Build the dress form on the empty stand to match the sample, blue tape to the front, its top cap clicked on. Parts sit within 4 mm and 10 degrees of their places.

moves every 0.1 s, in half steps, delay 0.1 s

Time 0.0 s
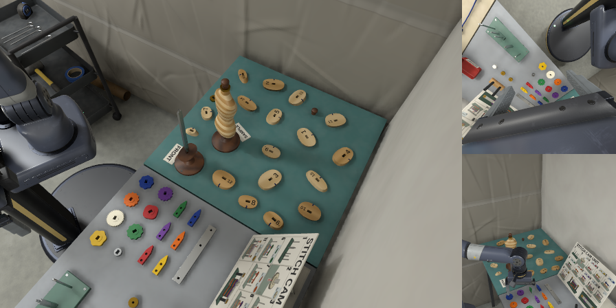C558 R386668322500600500449500586110e355601400

hold
R502494501
R502482501e500484500
R499468502e500466500
R499454502e500456500
R502446501e500456500
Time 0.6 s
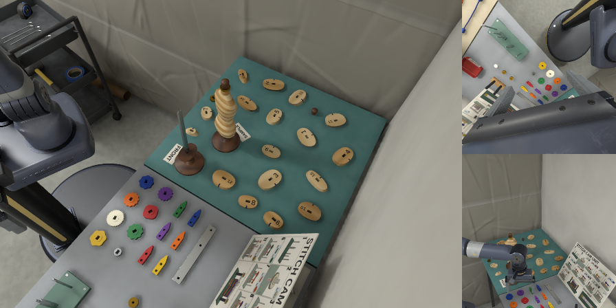C558 R386661322500600500449500586110e355595400

R502448501e500456500
R500456500e500458500
R500460500e500460500
R502460501e500460500
R502462501e500460500
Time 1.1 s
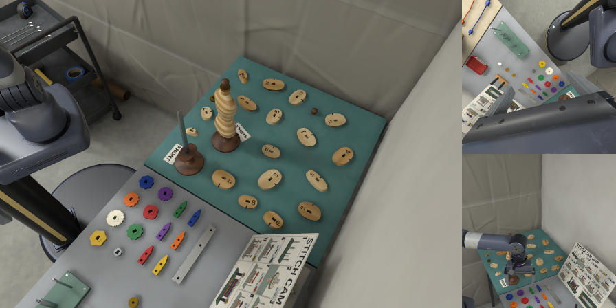C558 R387648322500600500449500586110e355584400

R499470502e500460500
R499486502e500472500
hold
R502500501
hold
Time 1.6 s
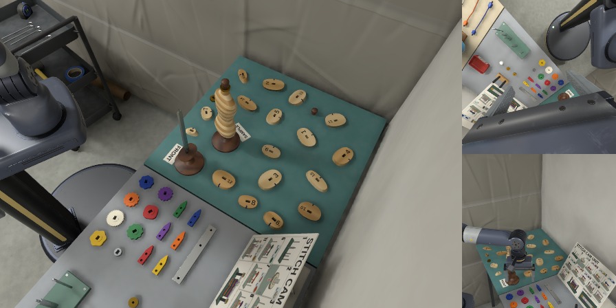C558 R386645322500600500449500586110e355578400

hold
hold
B502502497
B506505489
B512509480
B518513472
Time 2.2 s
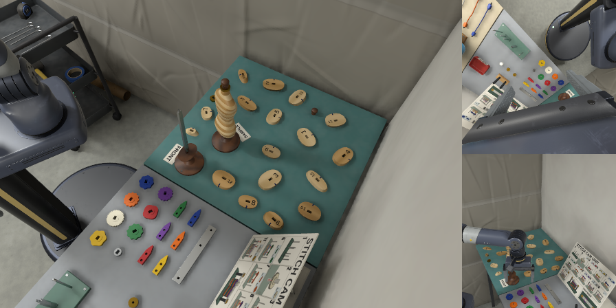C558 R385645323500600500452500587110e356578402

B523517464
B528520455
B532523448
B537526441
B540528435
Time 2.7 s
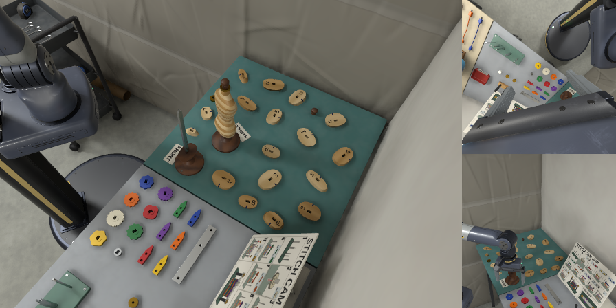C558 R378645333500600500468500595110e363578416

B544530429
B547531425
B549533422
B550534421
B551535419
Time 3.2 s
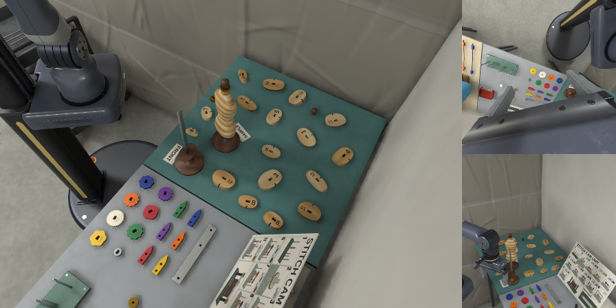C558 R369645354500600500499500600110e379578435

B552535418
B552534418
B550533421
B548533423
B545531427
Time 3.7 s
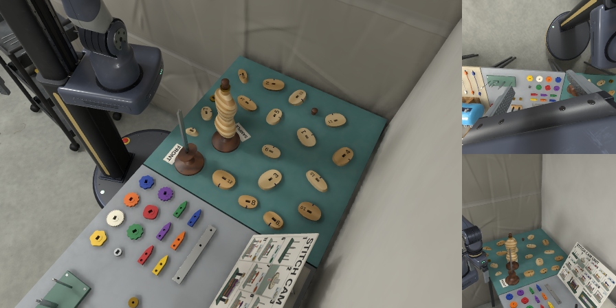C558 R368645373500600500526500597110e402578449

B543529431
B540527437
B536525442
B531522450
B526519457
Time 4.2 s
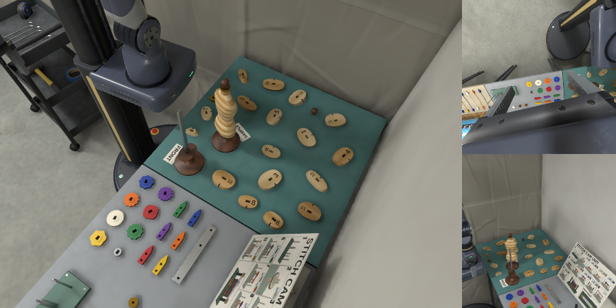C558 R371645389500600500549500587110e421578455

B521516465
B516512474
B510508483
B505504492
hold
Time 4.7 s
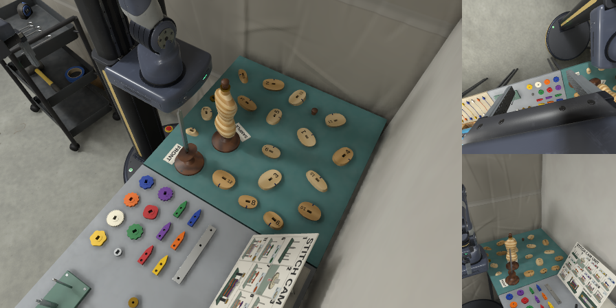C558 R373645394500600500555500583110e429578456

hold
hold
hold
R523498504502496501500
R549498510502490504500
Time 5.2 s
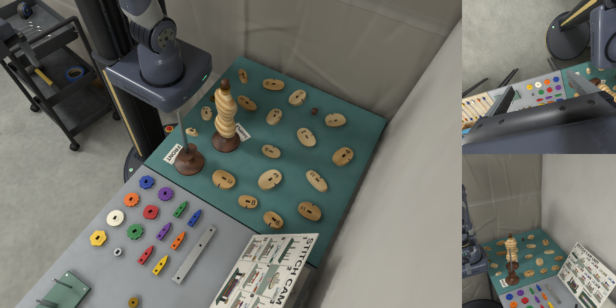C558 R375645395499600501553500585110e430578457

R581498516504482508500
R605498521505476510462
R618500519505472510500
R623502515505470510500
R626504512505470510500
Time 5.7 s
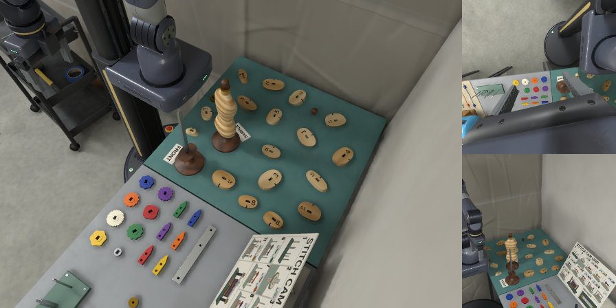C558 R402645399490599503534500594086e442576473

R624504508504470508500
R625504501502468510500
R623506497502466510500
R623510494501464508500
R624514492501464508500
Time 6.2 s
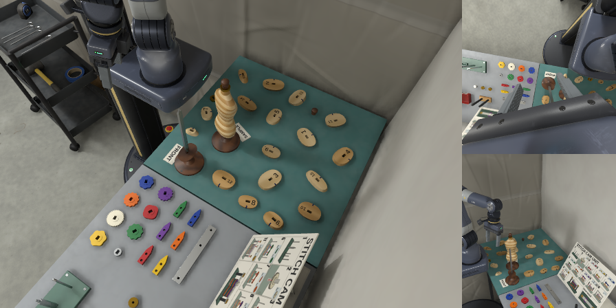C558 R435647400479598500503500600072e439577482

R627516492501462508500
R630518495499460510500
R629522499498460509500
R628528504498458509500
R623532510496456507500
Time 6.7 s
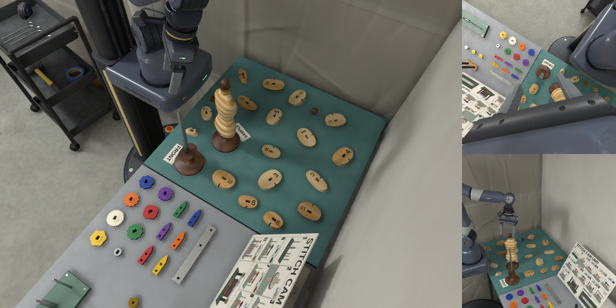C558 R469652399470595490467500594072e439576472

R622534514495454509500
R619538520495454509500
R618542521494454508500
R616548524492452506500
R613554525491452508500
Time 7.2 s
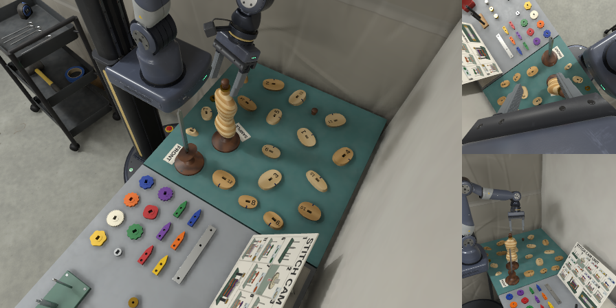C558 R501663405470591471430500571072e452577463

R608562524491452508500
R607570522489452507500
R604580520489452504500
R598588520489452504500
R593592521487452502500
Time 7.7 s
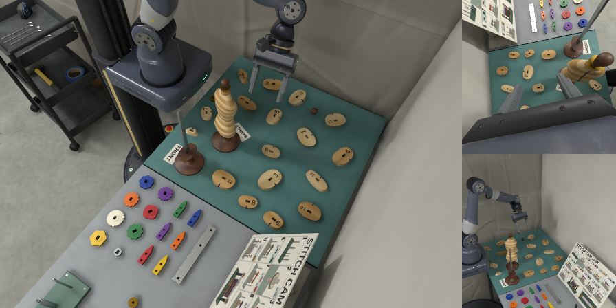C558 R529683411481585450406499534072e474583460

R590594521486452501500
R585600520486452501500
R580600517487454500500
R578600516488454498500
R578602519487454497500
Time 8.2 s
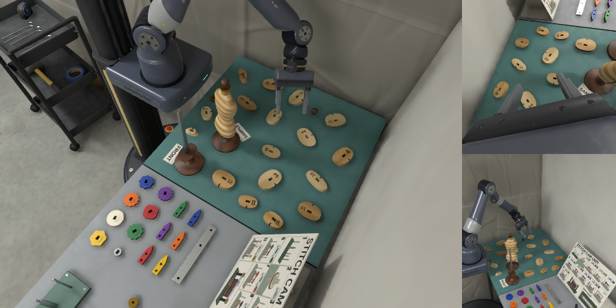C558 R552709417505577437400499492072e497597461

R573604519488456495500
R561598518490460497500
R544580513493470496500
R529562509495478496500
R517540504497488497500
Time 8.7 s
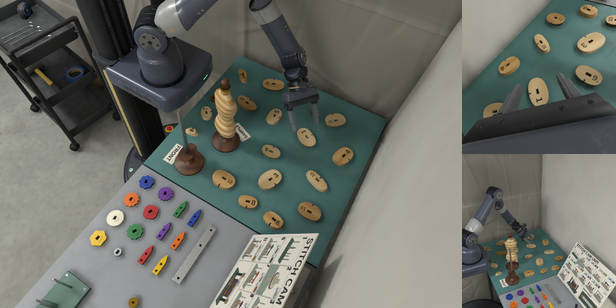C558 R567733421528571435408500460072e514614463

R509524502498494499500
R503512500
R498506499
hold
hold
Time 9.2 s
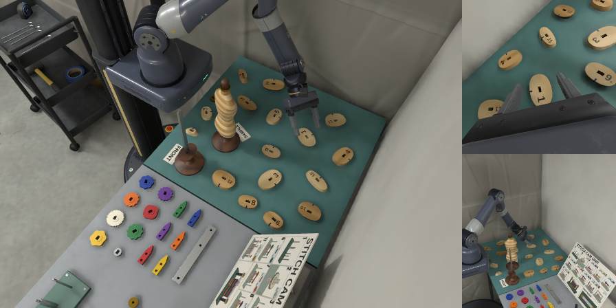C558 R568735421529571436409500459072e516617462

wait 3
R496498499
hold
R497498497
hold
hold
R506514502500502500500
R512530502500504500500
R510538501
R503538500
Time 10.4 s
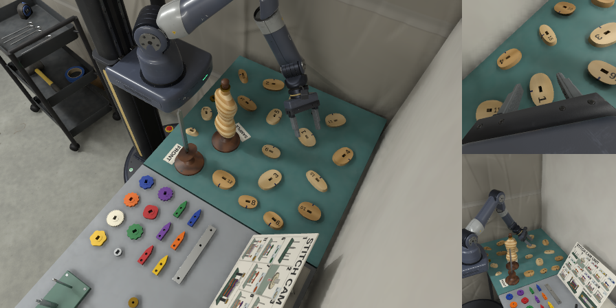C558 R570740421528571435408499460072e519622463

R497530500
R497518500
R497510500
R497506500
hold
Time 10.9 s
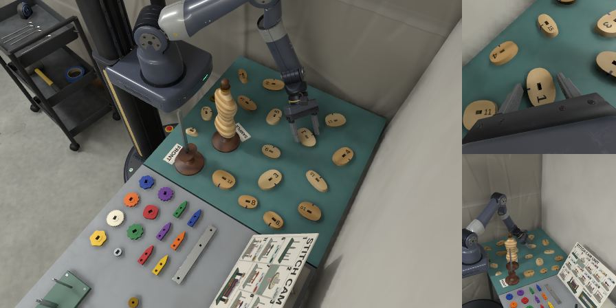C558 R570746422528571435408500460072e522626462

hold
R498498499501500498478
hold
hold
hold
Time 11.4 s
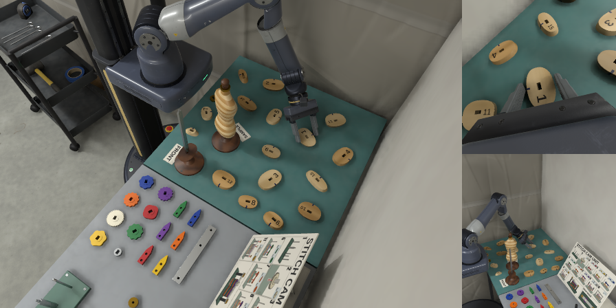C558 R570746421528571435408500460056e522626462

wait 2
R497496500500500500494
R497480500500502500500
R496460499498506499500
R488434498497518500500
R483418496496530499500
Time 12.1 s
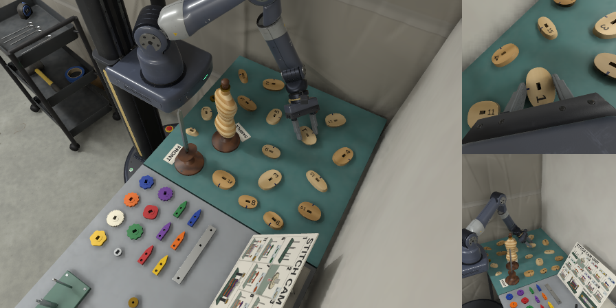C558 R569741421526570434407500464054e519621463

R484430497496532499500
R486454498497526500500
R493476499
R496490499500504500500
R497498500500502500500
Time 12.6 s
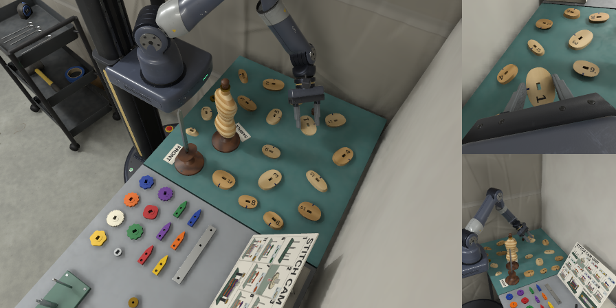C558 R567728421512569429401500484054e515615465

hold
hold
R493482499498510499500
R486462498498522499500
R479448498498538499500
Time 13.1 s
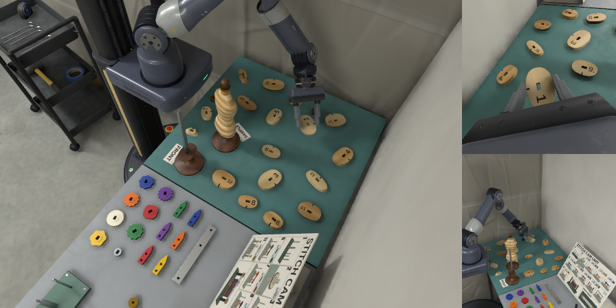C558 R566725421508568427401500490054e514614466

R469442497497552500500
R462440499499562502500
R457440501500566500500
R454440498503566500500
R453442497504566498500
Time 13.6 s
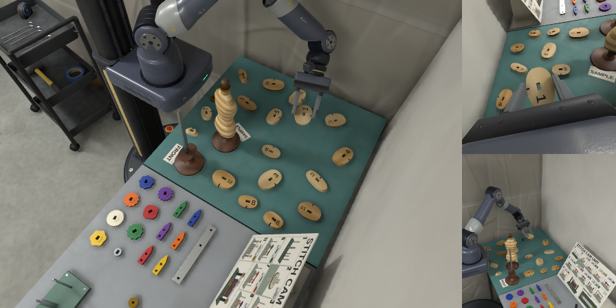C558 R557710421471568433409500541054e512612464

R450446497504568498500
R447448497504566495500
R446450496505566494500
R444452495506566492500
R446456493505566491500
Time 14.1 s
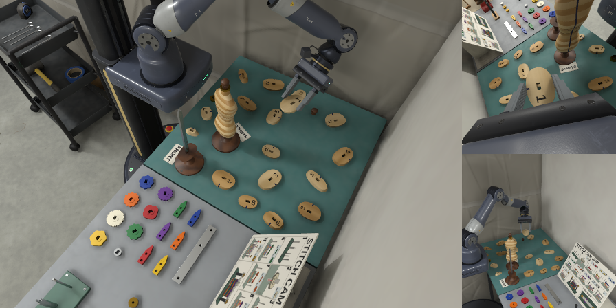C558 R544696421441573465449500586054e507607454

R448456493503566490500
R451456490503566490500
R453456487501564490500
R452454486498564490500
R455454485498564490500
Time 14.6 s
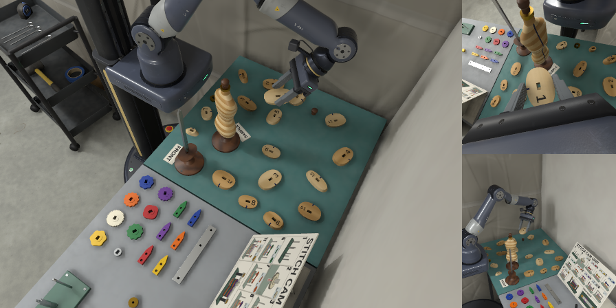C558 R531684418439579505508501600054e495599445

R455456485499564492500
R453456487498564493500
R451458487498564496500
R444458486498566496500
R439462485500564500500
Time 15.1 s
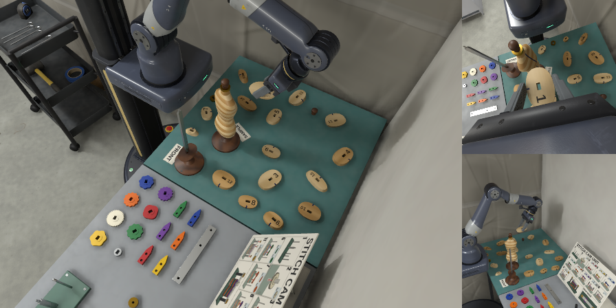C558 R517671414461584538569500572054e478590440

R435466487502564501500
R425470486505566504500
R416474484507564504500
R412482480510564503500
R409492478512564502500
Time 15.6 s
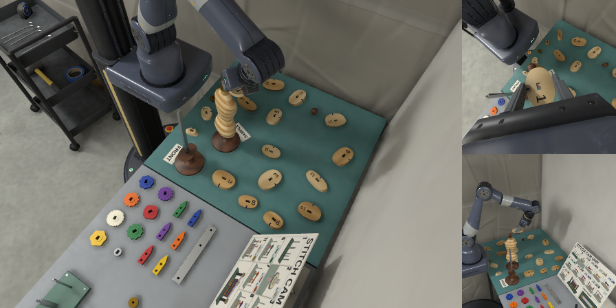C558 R499665410486581557597500525054e460584440

R408500472512562502500
R409506468513562500500
R411518466511560499500
R419528468510556498500
R437530475507544498500
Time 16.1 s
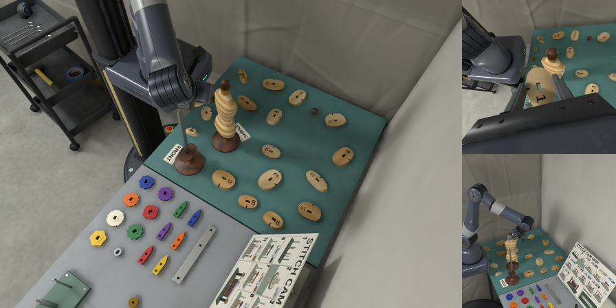C558 R475667402523573564594500466054e446583436

R457528482504530498500
R477522491503516500500
R487518497503508500500
R494512500
R500506500
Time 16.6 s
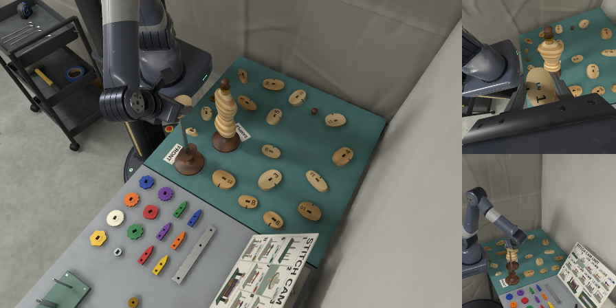C558 R466673398537570561585500447054e442584433

R500502500
hold
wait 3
R502500501
R503500503
hold
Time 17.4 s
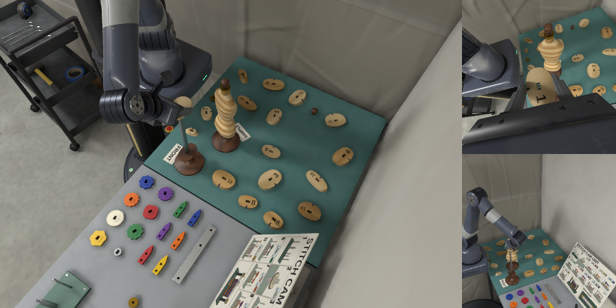C558 R466674398537570561585500447054e442584432

hold
hold
R499504504
R498508506
R498514506
R500518503
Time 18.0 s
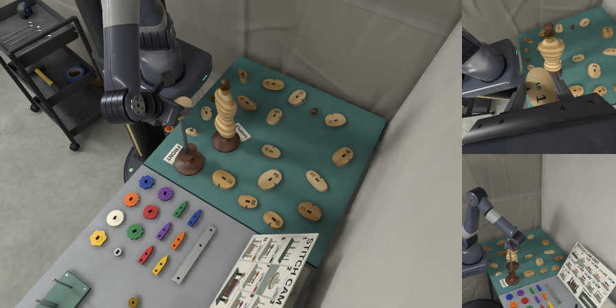C558 R466676399537570560585500447054e442584432

R502518501
R502514501
R500508503
hold
hold
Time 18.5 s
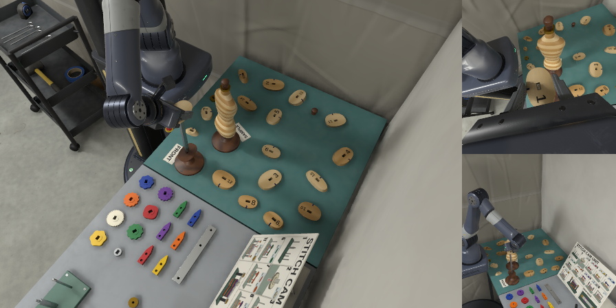C558 R466679399537571560585500447054e442585430

hold
R502526504
R502554504
R502580504500500500500
R502596504
R502602504
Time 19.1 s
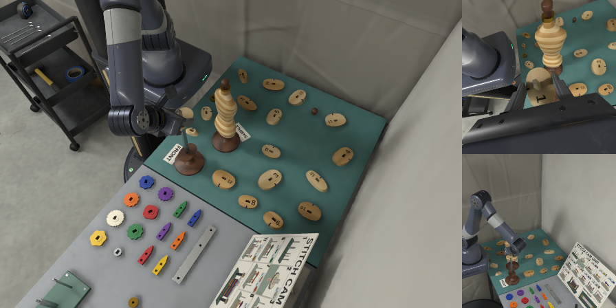C558 R466694399537571560585500447054e442590421

R502604504
R500602503
R499602504
R499588504
R500572506
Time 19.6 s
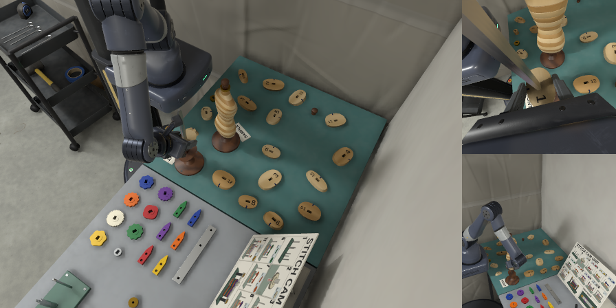C558 R466719399537571560585500447054e443605403

R500550506
R500530506
R500516506
R499510504500500500514
hold
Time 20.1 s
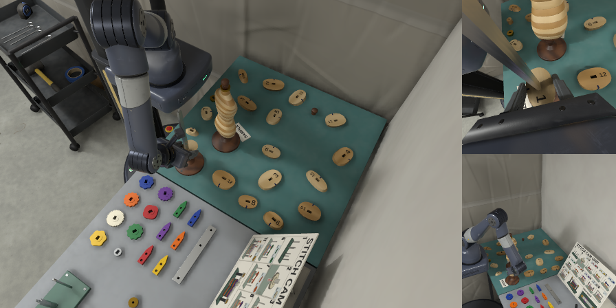C558 R466729399537571560585500447054e443610399

R500502503
hold
hold
hold
R492480491
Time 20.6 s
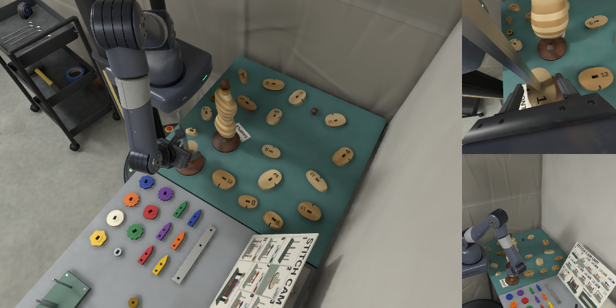C558 R466729400537571560585500447068e443610399

R486458483500504500500
R483428483499510502500
R488402490496514502534
R500384500496516502500
R514380512497520503500
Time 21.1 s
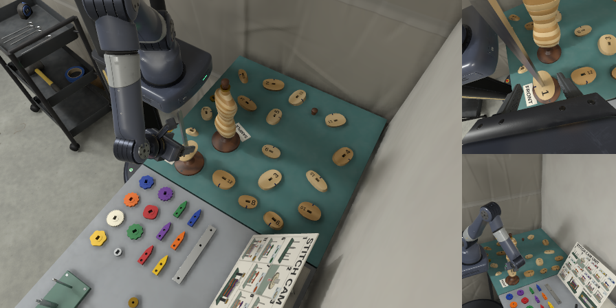C558 R463708396542573554579500439083e439596413

R530382523497520503500
R546388536497518503500
R564404549497516503500
R576426559497512503500
R586444565499506502500
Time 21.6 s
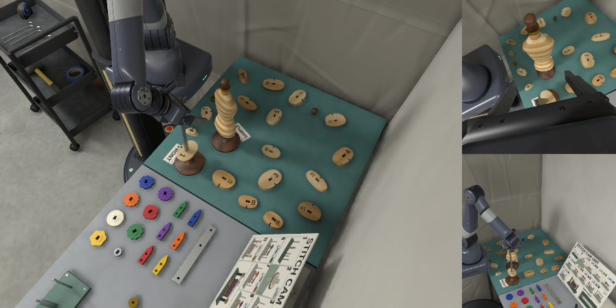C558 R477681407547576545569500427102e443580444

R594458569499504502500
R600474571499500502500
R601484575
R601496575500496500500
R602504578500494500500
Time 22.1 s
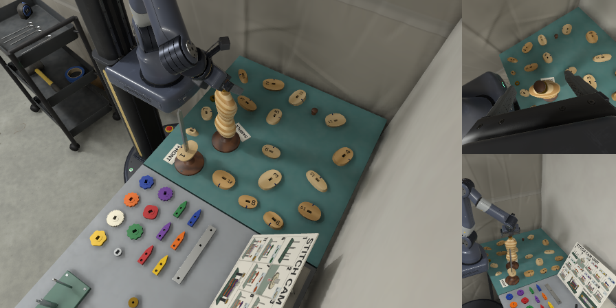C558 R503674426545578544569500428102e446577460

R597510580501490498500
R596514584501488496500
R594522587501486496500
R590530586501484498500
R584540589504480498500
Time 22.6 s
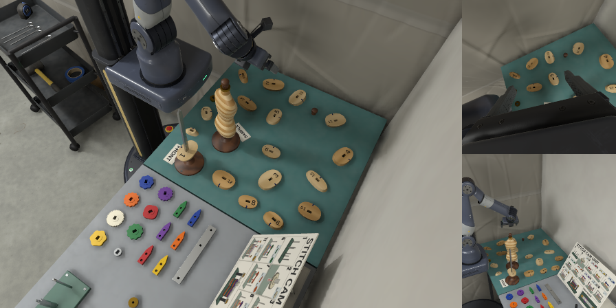C558 R529679449540577549577500437102e454578459

R574552592504476495500
R563566587504472495500
R549576581505472497500
R536592575507472495500
R521604568507470495500
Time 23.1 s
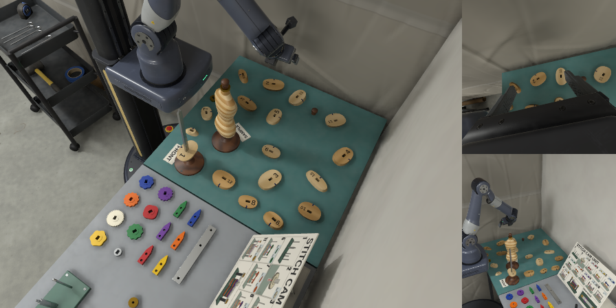C558 R544698472528574561591500458102e480587455

R508612559505472497500
R497616553504472498500
R495614546504476498500
R493608539504478498500
R492584528501484498500
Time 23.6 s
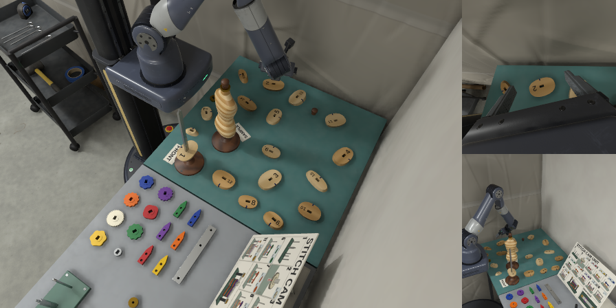C558 R545728486513571569598500481102e507607453

R494556516500492500500
R494536508500496500500
R496522502
R497512500
R497506500
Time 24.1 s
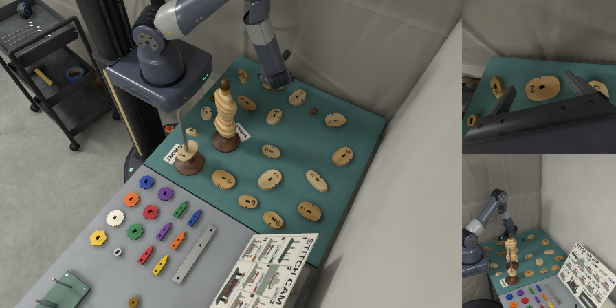C558 R544738489510571570599500485102e514615453

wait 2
R498500499
hold
R497502500
R497518503
R498534506500502500500
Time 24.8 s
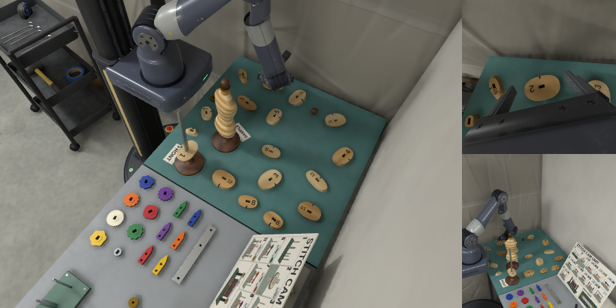C558 R544739489510571570599500485102e515617453

R498536506
R497528503
R500516500
R500508500
hold
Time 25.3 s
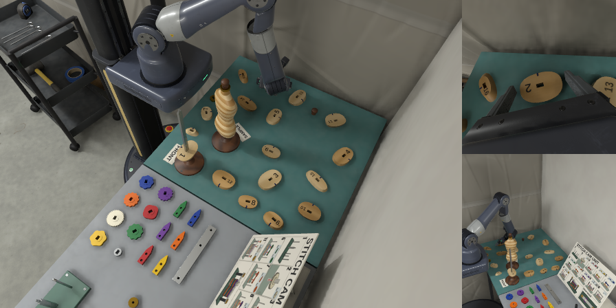C558 R545747490511571570599500484102e518623453

hold
R498498499500500500478
hold
hold
R496500499
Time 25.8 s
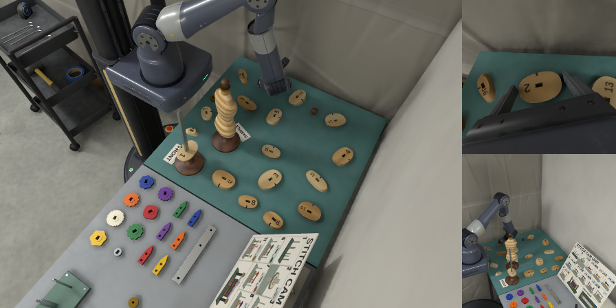C558 R545747490511571570599500484086e519623453

hold
hold
R497496500500500500494
R497480497
R495460496
